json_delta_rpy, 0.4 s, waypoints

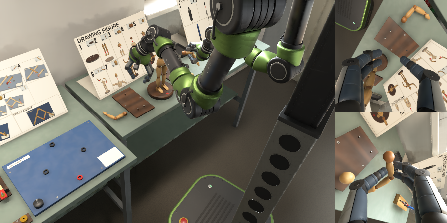R 503 -326 144, 75 -34 -56, 39 -45 80, 10, tips 0 -16 144, 12 12 147, -12 11 146. L 542 19 172, 5 -4 -100, 92 40 3, 38, tips 0 28 145, 12 -27 146, -12 -27 146. Base. Camera -132 820 990, 39 -60 -70, -81 -59 6

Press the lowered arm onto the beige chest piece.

{"right": {"position": {"x": -1.2, "y": 46.8, "z": 58.5}, "rotation": {"roll": 2.8, "pitch": -20.8, "yaw": -1.6}, "grip": 0.00, "thumb": {"thumb_x": 0.0, "thumb_y": 15.7, "thumb_z": -6.8}, "index": {"index_x": 0.0, "index_y": -14.3, "index_z": -5.6}, "middle": {"middle_x": 0.0, "middle_y": -12.1, "middle_z": -5.1}}, "left": {"position": {"x": 6.3, "y": 89.3, "z": -85.4}, "rotation": {"roll": -1.7, "pitch": -2.1, "yaw": 20.8}, "grip": 0.25, "thumb": {"thumb_x": 0.0, "thumb_y": -2.5, "thumb_z": 0.4}, "index": {"index_x": 0.0, "index_y": 3.4, "index_z": 0.2}, "middle": {"middle_x": 0.0, "middle_y": 3.4, "middle_z": 0.2}}, "base": {"forward": 0.1, "left": 0.1, "turn_left": 0.0}}
